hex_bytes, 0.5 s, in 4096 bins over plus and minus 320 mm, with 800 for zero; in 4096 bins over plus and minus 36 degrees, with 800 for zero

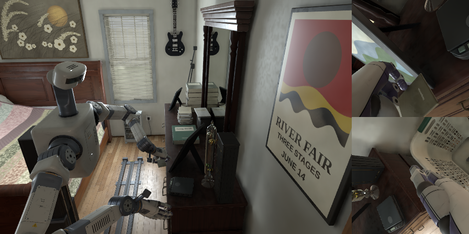R -87 722 746, 22 17 96, 59 76 -27, 30, tips 55 104 74, 27 143 97, 4 153 102, -18 145 98, -40 123 85. L -102 875 1195, -8 94 34, -98 0 -22, 32, tips 14 -15 109, 16 -78 108, 7 -45 63, -10 -43 56, -22 -41 51. Base. Camera 1852, 0 41 91, 100 1 0

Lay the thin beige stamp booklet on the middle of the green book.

800800800800800800B0F800800800800800800800800800800800800800800800800800800800800800D3D80080080080080080080080080080080080080080080081DB89804
